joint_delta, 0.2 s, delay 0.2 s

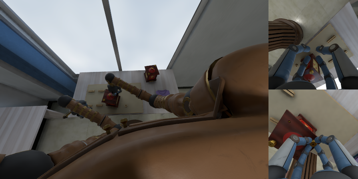R joints 19 18 -60 93 16 -101 164, 548 22 941, 0 0 -100, -51 -86 0, 19, tips 0 -20 177, 20 0 177, 0 19 177, -19 -1 178. L joints -87 25 121 123 -22 -108 -151, 431 340 997, 0 0 -100, 29 96 0, 36, tips 0 27 178, 28 0 179, 0 -28 179, -27 0 179. Torso joints 626. Camera 94 -21 1849, 41 -15 -90, -35 -94 0

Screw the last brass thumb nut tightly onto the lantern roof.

R497503500498502500498503t500499500i502500500m500501500r498500500 L500500500500500500500499t500500500i500500500m500500500r500500500
